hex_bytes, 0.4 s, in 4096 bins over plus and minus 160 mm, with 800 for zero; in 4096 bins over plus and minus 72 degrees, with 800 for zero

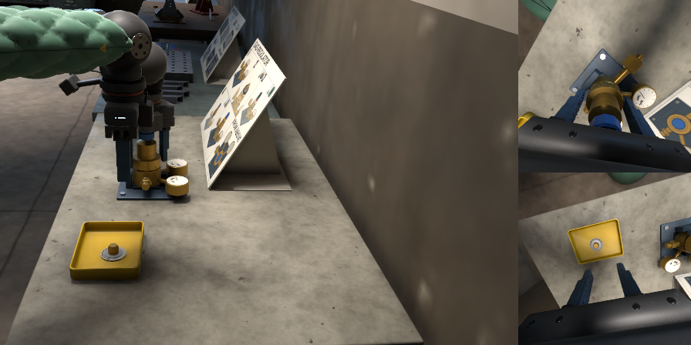R -193 372 785, 0 100 0, -15 0 99, 44. L -207 462 1027, 0 100 0, 80 0 61, 69. Camera 534, 3 42 91, 100 -8 0

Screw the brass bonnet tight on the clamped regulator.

8008008008008008009A88048008077FE8012C55F6
